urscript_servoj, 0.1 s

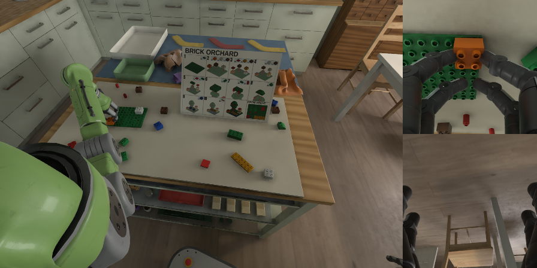R joints 52 -14 40 91 122 136 67, 306 -527 824, 3 -21 -98, 99 12 0, 126, tips 18 -74 147, 18 74 147, -18 74 147, -18 -74 147. L joints 50 34 30 46 49 -124 -77, 487 647 903, 19 7 -98, -32 95 1, 22, tips 18 17 147, 18 -21 147, -18 -9 144, -18 11 145. Torso joints 673. Base. Head 23 51. Camera 101 29 1514, 58 24 -78, 38 -92 0
servoj([0.9073, -0.2427, 0.6987, 1.5955, 2.1380, 2.3793, 1.1746]) # right
rq_move(0) # right
set_thumb([0.018, -0.074, 0.147]) # right
set_index([0.018, 0.074, 0.147]) # right
set_middle([-0.018, 0.074, 0.147]) # right
set_ring([-0.018, -0.074, 0.147]) # right
servoj([0.8783, 0.5985, 0.5177, 0.8044, 0.8581, -2.1625, -1.3441]) # left
rq_move(211) # left
set_thumb([0.018, 0.017, 0.147]) # left
set_index([0.018, -0.021, 0.147]) # left
set_middle([-0.018, -0.009, 0.144]) # left
set_ring([-0.018, 0.011, 0.145]) # left
set_torso([0.673])
set_base([0.000, 0.000, 0.0000])
set_head([0.3934, 0.8965])

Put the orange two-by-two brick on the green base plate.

servoj([0.9057, -0.2428, 0.6995, 1.5953, 2.1363, 2.3805, 1.1749]) # right
servoj([0.8781, 0.6000, 0.5107, 0.8047, 0.8530, -2.1513, -1.3506]) # left
rq_move(239) # left
set_thumb([0.018, 0.016, 0.146]) # left
set_index([0.018, -0.018, 0.147]) # left
set_middle([-0.018, -0.014, 0.145]) # left
set_ring([-0.018, 0.014, 0.146]) # left
set_base([0.000, 0.000, -0.0002])
